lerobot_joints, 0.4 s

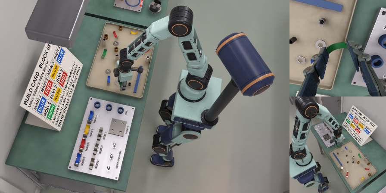R joints 11 21 14 131 -13 25 -14, 398 14 96, 5 0 -100, -48 88 -3, 45. Torso joints 430. Base. Camera 256 789 1641, 0 -43 -90, -97 -21 10
{"j1.pos": 10.5, "j2.pos": 21.3, "j3.pos": 14.3, "j4.pos": 131.4, "j5.pos": -12.9, "j6.pos": 25.4, "j7.pos": -14.3, "grip.pos": 33, "t1.pos": 429.6, "forward.pos": 0.0, "left.pos": 0.0, "turn_left.pos": 0.0}

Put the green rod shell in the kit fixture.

{"j1.pos": -7.5, "j2.pos": 22.7, "j3.pos": 11.4, "j4.pos": 128.9, "j5.pos": -13.2, "j6.pos": 25.5, "j7.pos": 7.7, "grip.pos": 26, "t1.pos": 429.6, "forward.pos": 0.0, "left.pos": -0.1, "turn_left.pos": 0.0}
